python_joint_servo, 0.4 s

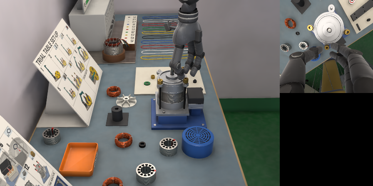R joints 130 36 -122 126 -66 22 -72, 612 -162 207, -1 0 -100, -37 -93 0, 22, tips 0 -23 176, 15 22 178, -15 21 178. Torso joints 663. Base. Camera 383 782 727, 33 -78 -53, -93 -37 -3
arm.servo_j([2.269, 0.621, -2.130, 2.197, -1.154, 0.383, -1.262])
arm.gripper.move(0.022)
arm.move_thumb(0.000, -0.023, 0.176)
arm.move_index(0.015, 0.022, 0.178)
arm.move_middle(-0.015, 0.021, 0.178)
torso.move(0.663)
base.move(0.000, 0.000, 0.000)

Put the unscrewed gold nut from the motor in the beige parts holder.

arm.servo_j([2.243, 0.620, -2.103, 2.193, -1.183, 0.384, -0.694])
